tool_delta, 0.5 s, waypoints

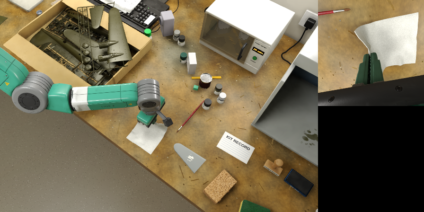R -9 986 481, 6 99 8, -54 10 -84, 2. Camera 1048, 1 88 48, 100 -1 0

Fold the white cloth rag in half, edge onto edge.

R500528488501500500498
